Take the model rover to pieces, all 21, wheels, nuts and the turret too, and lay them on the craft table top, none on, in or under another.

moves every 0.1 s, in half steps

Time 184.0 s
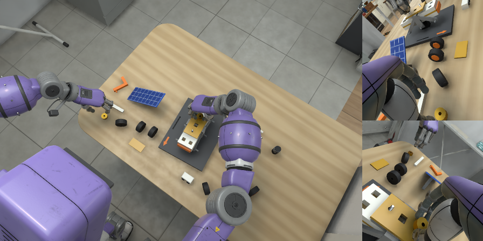C570 R520733339500600500410500543016t515532624i524562624m506564625r490543555e532683260 L426745350499600501400500491037t515480624i524427626m506427625r490459566e344674310

Ri499498500
hold
hold
hold
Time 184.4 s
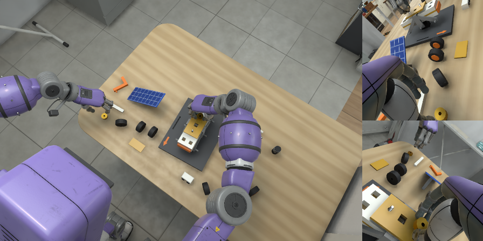C570 R520733339500600500410500543017t515532624i523562625m506564625r490543555e532683260 L426745350499600501400500491037t515480624i524427626m506427625r490459566e344674310

hold
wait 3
R500476497 L507484500500496500500t500503500i500497500m501496500
R503454490 L514466500500490500500t500509500i500491500m501491500
R513450459500502500500 L528448495500484500500t500514500i500486500m500486500
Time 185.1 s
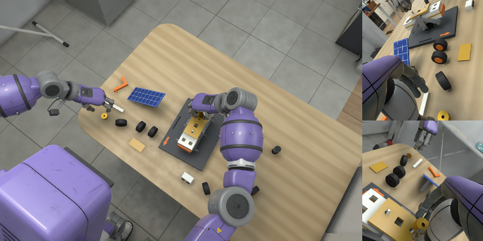C570 R520728338500600500410500543016t515532624i523562625m506565625r490543555e534681259 L427741350500600501401500488044t515483624i524423626m506423625r490459566e344674310

R520462425498504501500 L542440490500480500500t500517500i500483500m500484500
R526476401498506501500e580498395 L560438487500478500500t500518500i500483500m500483500
R527490393500506503500t500509498i499496499m500493498e571500389 L571446486500476500500t501518499i500483499m500482500
R528496390500506503500t500511497i499496498m500493497e559502385 L578456486499474498500t501513498i500488498m500486499e543496540
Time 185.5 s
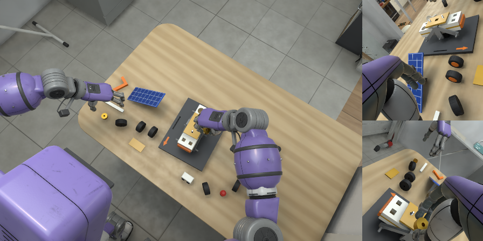C570 R525723319500600500411500546016t515532624i523562625m506564625r490543555e550680238 L439729348499600501404500472089t515505625i524400626m507402626r490459566e348674314

R528498390498504501500i499495498 L583466486499474498500
R527500393498504501500t501513496m500492497 L586476483500476500500t500503499
R529504392498506501500i500495499 L588484482500476500500i500497499m500499500
R527508393 L588488482500474500500
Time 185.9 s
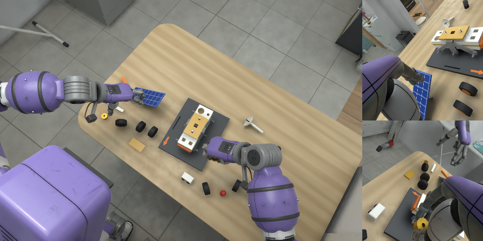C570 R530722299500600501413500549016t515532624i523561624m506564625r490543555e558681214 L455724345499600501410500457096t515512623i524399626m506394625r490459566e361674324

R526512391498504501500 L588492482500474500500
R526522391498506501500e499490388 L591496483502474499500e596500542
R525532399498506501500 L591500483502476499500e597498534
R522554413498504501500 L589500484500476500500
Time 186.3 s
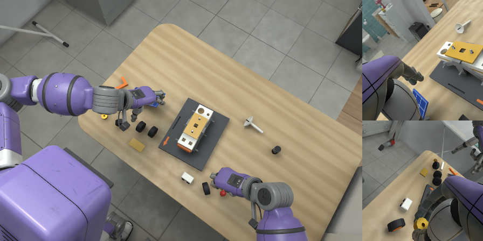C570 R536726276500600501415500553016t515532624i523561625m506564625r490543555e558679191 L474722341499600501420500441096t515512623i524396625m506393625r490459566e382674333

R519576426498504501500t500510498i499496499m500493498 L591502483500474500500
R513594449498504501500t500508498i499497499m500494498 L591502483500474500500
R510602469498506501500 L591502483502476499500
R506596481t500510497 L592504481500476497500e610500493
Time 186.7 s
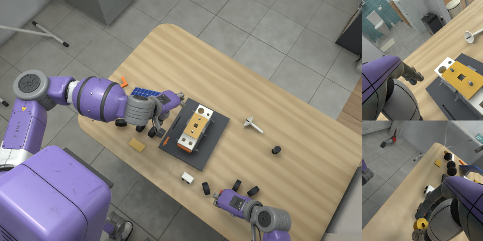C570 R539746262499600499417500556016t515531624i523561625m506564625r490543555e555682180 L496722337499600500434500425096t515512623i524396625m506393625r490459566e406676335

R505576489500504500500t501511497i499496499m500493498 L589506481500476500500e607498485
R501552494t501513496m500492497 L582514484500476500500e600506478
R499534498i499495498 L570526485502478499500e586514476
R500520500t500511497i500496499m500493498 L543534492502486499500
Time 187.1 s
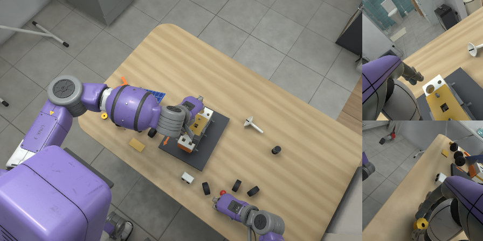C570 R540758260499600499418500558016t515532624i523561625m506564625r490543555e555686181 L512725334499600500447499415096t515512623i524396625m506393625r490459566e427677331

R500512500t500506498i500498499m500495498 L519536496502492499500
R500504500t500502500i500499500m500498500 L504522499
Rt500499500i500501500m500501500
R500500500t500499500i500502500 L500500500
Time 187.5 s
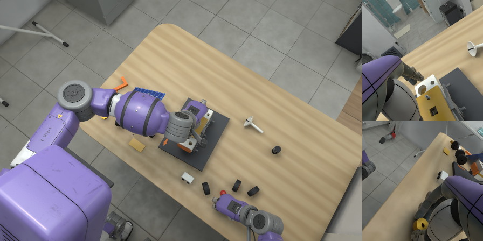C570 R540760260499600499418500558018t515530625i523562625m507565626r490543555e555687181 L516730333500600500451500413096t515512623i524396625m506393625r490459566e431680330

Rt500499499i500502500m500502499
Rt500498499i499503500m500502499
Rt500494500i500506501m500505500r500499502
Rt500491500i500509500m500507500r500499505
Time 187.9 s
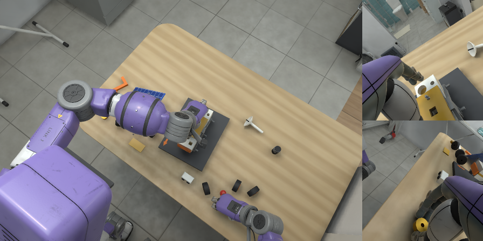C570 R540760260499600499418500558024t515527624i523566625m507568625r490543556e555687181 L516730333500600501451500413096t515512623i524396625m506393625r490459566e431680330

Ri501507500r500499505
R500496500t500496500r500499505 L500504500
R500484500r500499505 L498520501498500497500
R501466502r500499505 L497532500495500493500
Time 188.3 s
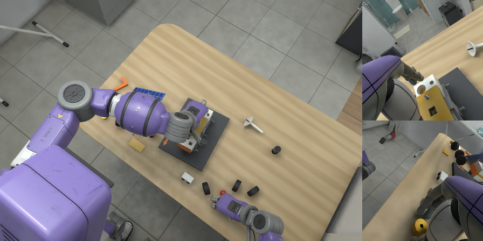C570 R540759260499600499418500558037t515520624i524573625m507573625r490541562e555686181 L516731333500600500451500413096t515512623i524396625m506393625r490459566e430681330

R501450502r500499503 L497532500
R500442500 L500524500498500497500
R500448500e501478494 L501516502
R500460500498500501500 L500512500t500491502i500503501m500504501
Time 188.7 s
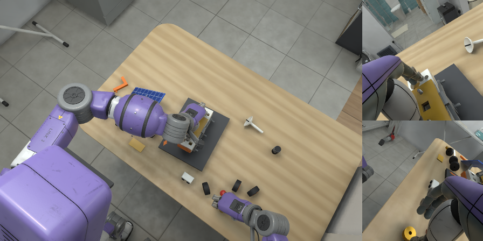C570 R540749260500600500418500558038t515520624i524573625m507573625r490540566e555682179 L516737333503600498451500413096t515512623i524396625m506393625r490459566e428684330

R500480500 L500506500503500500500t500486502i500509501m500510501
R500494500 Lt500484501i500511500m500512500
L500498500501500502500t500489500m500511500
R500500500 L500500500501500504500t500499500i500494498m500501500
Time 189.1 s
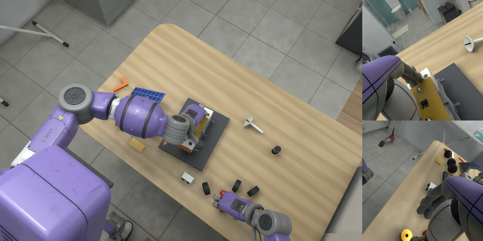C570 R540745260499600499418500558038t515520624i524573625m507573625r490540566e555681179 L516738333503600499451501413084t515503624i524403626m506403625r490459566e429685330

Lt500494501i500496500m500502500r500500499
L502500499501500502500t499488501i499501502m500505500r500500497
L500500500501500502500t500484501i499506502m500508500
L501498502501500502500r500500497
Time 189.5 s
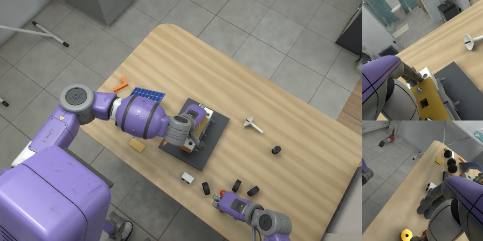C570 R540745260499600499418500558038t515520624i524573625m507573625r490540566e555681179 L516738333500600500451500413084t515501624i523400626m506402625r490459563e430684329

L501492502501500502500t500484501i500505501m500510500r500500497
L500484500
L500472500r500500497
L500468500
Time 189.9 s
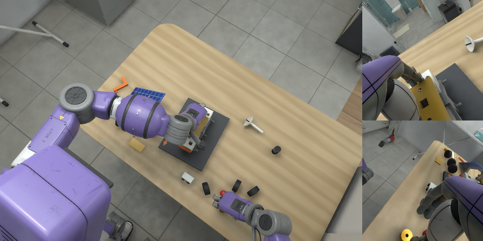C570 R540745260499600499418500558038t515520624i524573625m507573625r490540566e555681179 L516735333500600500451500413083t515500624i524401626m506402625r490459560e430683329

L500480500r500499497
L500492500
Le501492502
Lr500499498
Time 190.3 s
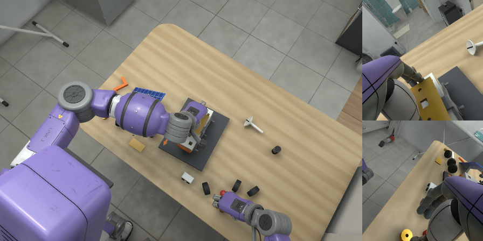C570 R540745260499600499418500558038t515520624i524573625m507573625r490540566e555681179 L516732333500600500451500413083t515500625i524401626m506402625r490458557e430681330

hold
Ri500501500
Rt500496501i499506502m499495497
Rt500486502i497517503m498480485
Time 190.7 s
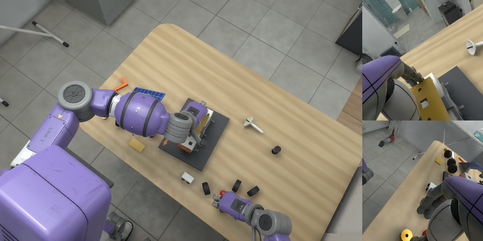C570 R540745260499600499418500558038t515520624i524573625m507573625r490540566e555681179 L516732333500600500451500413083t515500625i524401626m506402625r490458556e430680330

Rt500475500i495526500m499474469
Rt500473498i494525497m501478457
Ri494515496m501489469
hold
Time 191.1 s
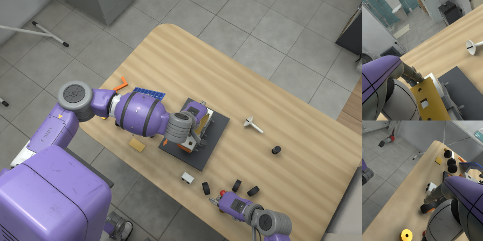C570 R540745260499600499418500558065t515493624i518603625m506544585r490540566e555681179 L516732333500600500451500413083t515500625i524401626m506402625r490458556e430680330

Rm500499494
Rm500501496
Rt500503501i500499500
R496498512500508500500t500510501i500494501 L498488504
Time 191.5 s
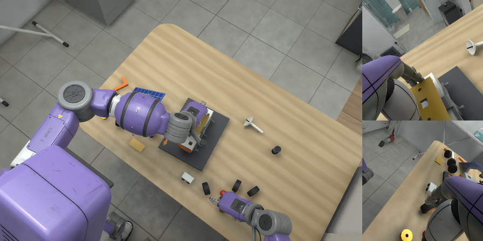C570 R540745260499600499418500558069t515489623i515602625m506544575r490540566e555681179 L516732333500600500451500413083t515500625i524401626m506402625r490458556e430680330

R491492533500520500500t500515501i500489501 L496470512
R486488549500530500500t500512499i500492499 L487466536500502500500
R484486558502536499500t500509494 L472476568
R482486562502538499500t500510488i500494490 L464486591500504500500
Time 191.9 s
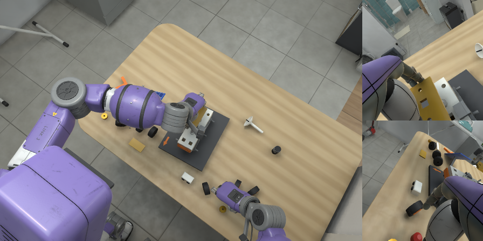C570 R538743270499600499432500573047t515505623i515590625m506544574r490540566e556682182 L513727341500600500450500413083t515500625i524401626m506402625r490458556e426678332

R482486562500538500500t501511484i500489483 L464494594500504500500e453490513
R484488560500538500500t501510488i501489484 L464500594500504500500e458492510
R484488560502538499500t500505493i501490491 L463502597500504500500e461498508
R484486560502538499500i501497497 L464512594500504500500e469506505
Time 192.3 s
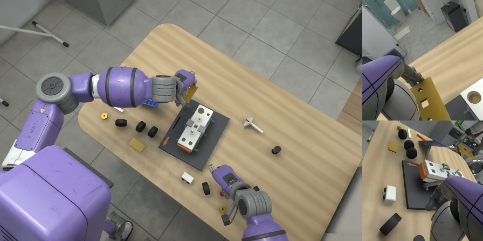C570 R534740283499600499455500589027t516518607i516576608m506544574r490540566e557684190 L505726361499600500447500415083t515500625i524401626m506402625r490458556e417677334

R483488559500538500500t501504499i501496499 L465524593502504499500e478512503
R483488559500538500500t500503499i500499499 L470544580502504499500e486520500
R482488562502540499500t501505499i501496499m500500498r500500498 L475570562500504500500e493532497
R482486562502540499500t500501500i500500501m501500500r500500501e499502562 L483590542e503540493
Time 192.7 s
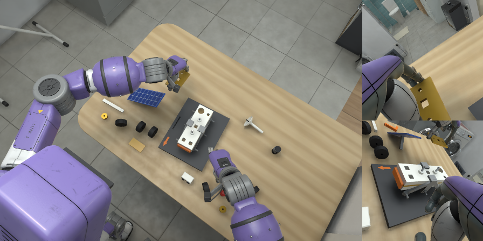C570 R531738294499600499478501598023t516521606i517573607m506544574r490540566e558685202 L499733377499600500445500417083t515500625i524401626m506402625r490458556e414681334

R483488559500538500500i500498500m500500499r501500500 L491598521502504499500e506546491
R484488560500538500500i499500501m500500501r500500501 L495590511502504499500e507544490
R482490562502538499500 L499576506e512536489
R482490562502538499500i500501500 L500554503
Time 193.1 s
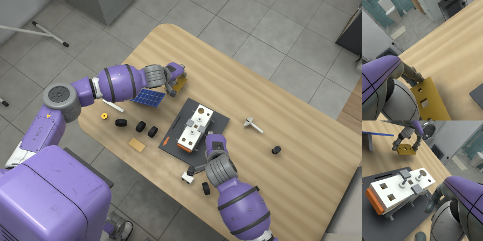C570 R527735308499600499507501600021t516521606i517571608m506544574r490540566e556686216 L497753382500600500443500418083t515500625i524401626m506402625r490458556e416690332

R484490560502538499500 L500536500
R484492560500538500500 L500522500
R482494564500540500500 L502514499t500486501i500503501r500499500
R482500562502534499500 L500508500t500493500i500501500m500505500
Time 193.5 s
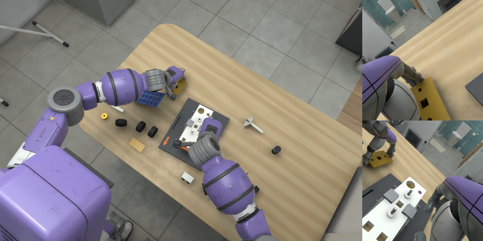C570 R523733323499600500538501592022t516521606i517572607m506544574r490540566e550688233 L497760382500600500443500418084t515500625i524401626m506402625r490457556e417693331

R487506551500522497500 L500504500501502502500t500501500i500501500m500500501r500501500
R491508533499512498500 Li500499500m500499500r500501500
R496504512500506500500 L502498499t500500501i500497499m500498500
R500502503 Lt500500501i500496499m500497500
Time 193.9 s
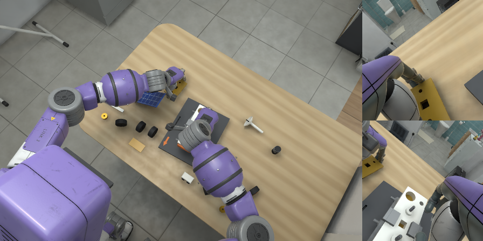C570 R521734330500600499549501587022t516521606i517572607m506544574r490540566e545689242 L497760382499600501442500418087t515504624i524401627m506402626r490458556e417693331

Lt500502500i500496499m500496500
Lt500509498i500495498m500493499r500501504
Li500496498r500502506
R500502500 Lm500497500r500501508
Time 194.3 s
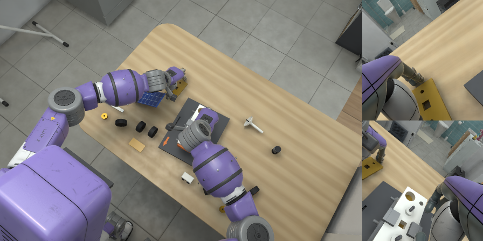C570 R521734330500600500549500587022t516521606i517572607m506544574r490540566e546689242 L497760382499600501442500418096t515508624i523398626m506396625r490459558e417693331

R500516500499500496500 L500488500i500495499r500501506
R500532500498500494500 L500472500r500500504
R497536500497500495500e495508506 L500454500
R497530500498500497500 L500442500r500500501
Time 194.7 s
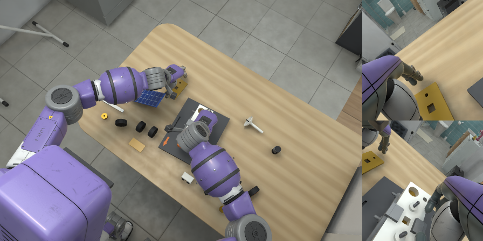C570 R521740330503600498549500587022t516521606i517572607m506544574r490540566e545691243 L497755382499600501442500418096t515512623i523395624m507394625r490460565e416690332

R500520500 L500446500
R502514499t501501500i500499500 L500458500
R502508499t501505500i500495500 L500474500
R500504500501500502500
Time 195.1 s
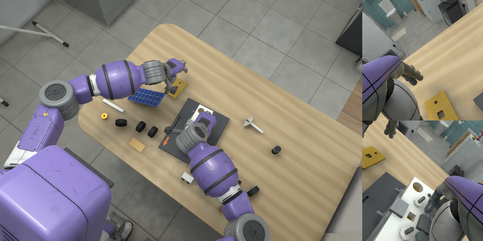C570 R521743330503600498549500587020t517523606i517571607m506544574r490540566e544692243 L497745382499600501442500418096t515512623i523394624m507394625r490460566e414686333

Ri500495500
R500500500501500502500t500502500i500495500
R502500499502500503500
Rt500502500i500495500
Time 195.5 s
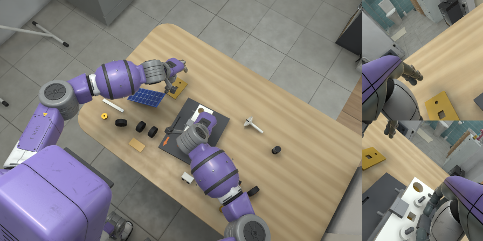C570 R521743330502600499549500587012t517527606i518565608m506544574r490540566e545693242 L497745382499600501442500418096t515512623i523394624m507394625r490460566e414686333

R500500500501500502500t500503500i500495500
R500500500500500503500t500503500i500501500
R502496499t500500499i500499499
R502492499501500502500t501502498i501496498m500500498r500500498
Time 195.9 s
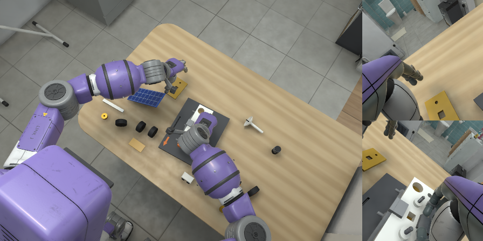C570 R521743330500600499549501587011t517528607i518564608m506544574r490540566e545693241 L497745382499600501442500418096t515512623i523394624m507394625r490460566e414686333

R501484502t500504498i501493497m500500497r500500497
R500480500m500500497
R516476491t500506498i501493497m500500497r500500497
R535478480m500500497r500500497
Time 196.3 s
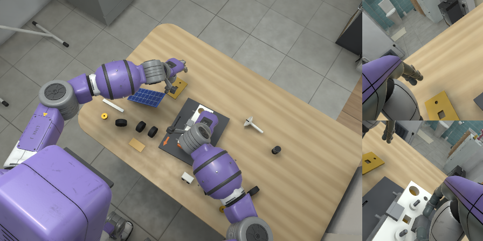C570 R521740330500600500549500587010t517528607i518563608m506544571r490540563e546691240 L497745382499600501442500418096t515512623i523394624m507394625r490460566e414686333

R532486483m500500497
Rm500500497r500501497
hold
Rm500500497r500501497
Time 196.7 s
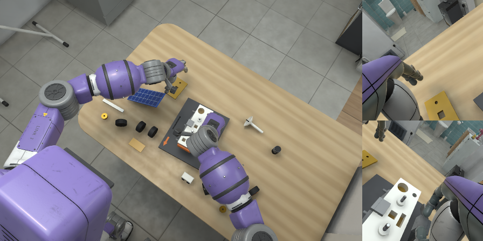C570 R526737327500600500549500587009t518529607i518563608m506544567r490541559e548690237 L497745382499600501442500418096t515512623i523394624m507394625r490460566e414686333

hold
Rm500500497r500501498
hold
Li498500500m499513500
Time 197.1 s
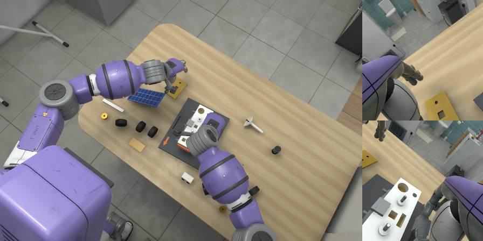C570 R526737327500600500549500587009t518529607i518563608m506544564r490542556e548690237 L497745382499600501442500418096t515512623i523394624m507394625r490460566e414686333

Ri501493498m500501499r500501499 Li495500500m498540490
Li493500500m499557466
Li494500500m501545452
Lm502521461
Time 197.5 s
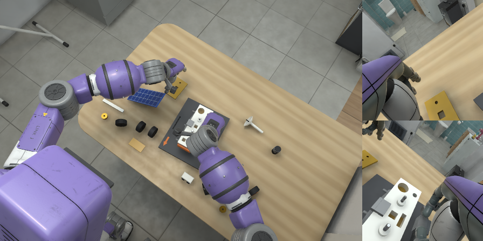C570 R526737327500600500549500587009t518529607i518563609m506545563r490543555e548690237 L497745382499600501442500418074t515512623i517394624m505452593r490460566e414686333

hold
hold
hold
R503500498 Lt501498501i500503501
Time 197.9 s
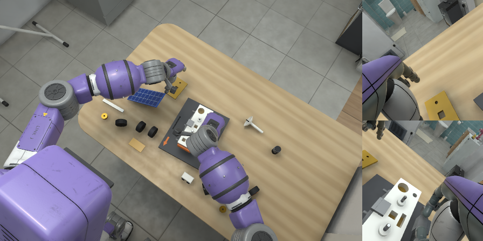C570 R526737327500600500549500587009t518529607i518563609m506545563r490543555e548690237 L497745382499600501442500418072t515512623i515394624m507456575r490460566e414686333

R519494492499494496500 L503498493t500488502i499512502
R536490485500486493500 L504496488500498500500t500484501i499517499e498490501
R556494475499478488500 L505492482t500486499i500514496
R572502466497472485500e527480444 L507490478500498500500t500491494i500511489
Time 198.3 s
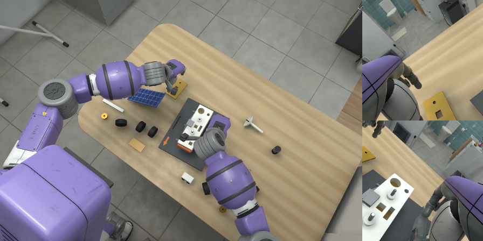C570 R534736324505600500541498591010t518529607i518563609m506545563r490543555e551689231 L498744380499600501443500418048t515497624i515412623m507457575r490460566e414685333

R578508462497468485500e527480437 L509492471t500491487i501511484
R578508462498466484500 L509490467500498500500t501490484i502511487
R577512463497466482500 L509490464t501491488i502509494
R578516465497466482500 L511488460500496500500i500503499
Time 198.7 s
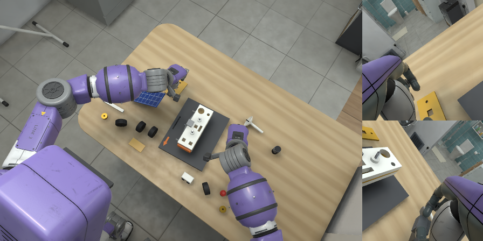C570 R551738316518598501516497599010t518529607i518563609m506545563r490543555e556685218 L500742373499600501444500417029t516485608i517425608m507457575r490460566e414684334

R576518466498468484500 L513486459t500496498i500503500
R577520463498468484500 L513486459500498500500t500495499i500501500
R577524463497466482500 L512486458500498500500t500498499i500503499m500500499
R572528466497468482500 L512486458497498500500t500499500i500501500
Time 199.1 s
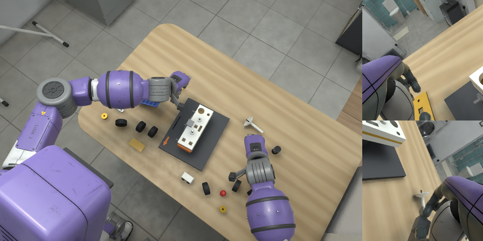C570 R568742309529596505492498600010t518529607i517563609m506545563r490543555e558685209 L502739364499600501446501416022t516480606i517428608m507456574r490460566e414684334

R565534471498470484500e502496479 L514486458497496500500i500501500
R550536477499478488500 L514488458t500498500i500503499m500500499r500500499
R531534485500488493500 L514488458500498500500t501500500i500499500m500500501r500500501
R510530493 L513488459500498500500t501499500
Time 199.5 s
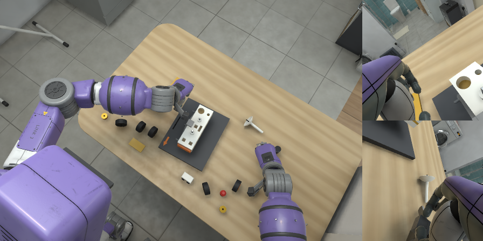C570 R579749304536593509475500597010t518529607i517563609m506545563r490543555e558685206 L505737355500600501448500415020t516479606i517430607m507456574r490460566e416683333

R484520494500498500500 L512488458500498500500r500500501e516490498
R463512489 L512490458500498500500t500499500
R456516487 L512490458500496500500
R458524488 L512492458
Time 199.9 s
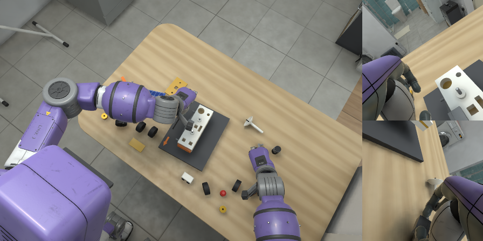C570 R573753302536593510474500597010t518529607i517563609m506545563r490543555e557687204 L508734346500600501450501414021t517478606i517428608m507457575r490460567e420682333

R465530493 L514494461498498501500
R473532492t499505497i502492496 L512496465498498501500
R482530495 L509500471
R488526496 L507502475
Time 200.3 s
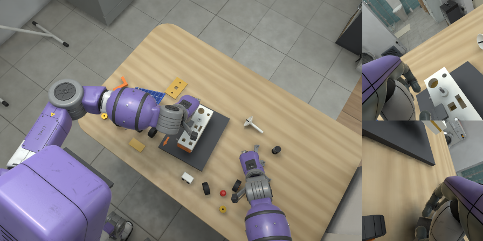C570 R567760300536593510475500597010t518529607i518563609m506545563r490543555e557690203 L511733338500600500451500413021t517478606i517428608m507457575r490460567e424682332

R493518497 L505506482
R497512500t499504498i500494497 L504508488
Rt500501499i500498499
R500502500498500501500t500499500i500501500 L502504499
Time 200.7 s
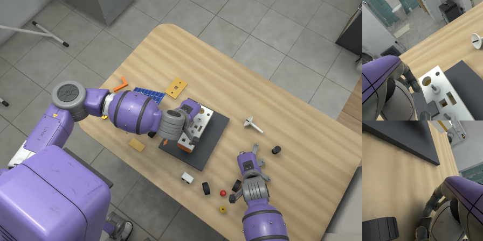C570 R566763300536593510474500597010t517529607i518563609m506545563r490543555e556692203 L511734335500600500451500413021t517478606i517428608m507457575r490460567e425683331

Rt501498500
Rt500497500i500502500
Rt500495500i500506499m500499503r500499503
Rt499494500i499508499m500499506r500497506
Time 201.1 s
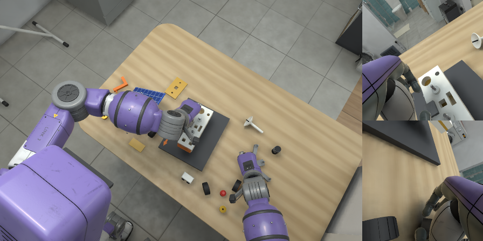C570 R566763300536593509474500597014t517526607i518566609m506545563r490543556e556691203 L511735335500600500451500413021t517478606i517428608m507457575r490460567e425683331

Rr500498507
Rm500500506r500498506
R499492498m500500506r500500505 L498510501499498498500
R494478499r500500503 L498528501498498494500
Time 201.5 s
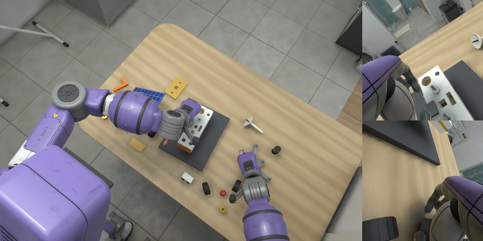C570 R566763300536593509474500597021t517521607i517572608m506544570r490540563e556691203 L511735336500600500451500413021t517478606i517428608m507457575r490460567e425684331

R492460499 L498536501498500494500e488516501
R492446499 L500532500498502497500
R497444500e507468493 L500520500499500498500
R500452500e505474494 L499516498499500498500
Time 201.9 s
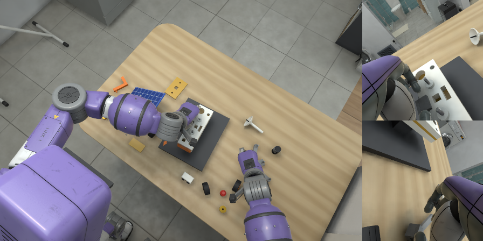C570 R565752299536593509475500597021t517521607i517572608m506544574r490540566e558687201 L511742336503600498451500413021t517478606i517428608m507457575r490460567e423687331

R501468502 L500510500t500495500i500505500
R500488500 L500504500501500502500
Li500505500
L500500500502500503500i500505500
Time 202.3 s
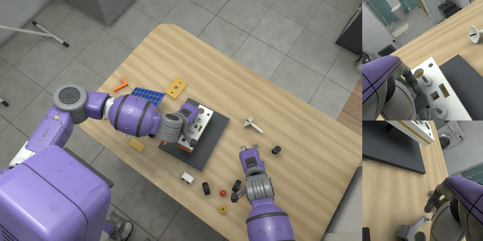C570 R565748300536593509474500597021t517521607i517572608m506544574r490540566e558685200 L511743335503600499451500413014t517474606i517433608m507457575r490460567e423687331

L500500500t500499500i500505500
L502500499501500502500t501498500i501505500
L502500499501500502500t500497500i500501500
L502500499502500503500t500500499i500501499
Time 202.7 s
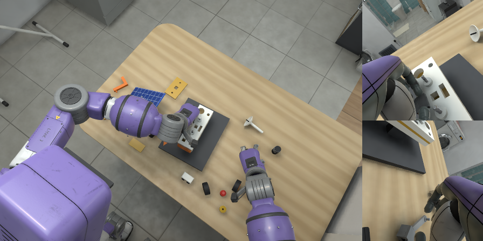C570 R565748300536593509474500597021t517521607i517572608m506544574r490540566e558685200 L511743336501600500451500413010t517472607i518437608m507457575r490460567e424687331

L500498500t500498499i500503498m500500498r500500498
L500494500t500496498i501506497m500500497r500500497
L500486500t500495498i501506497m500500497r500500497
L500480500t500494498i501507498m500500497r500500497
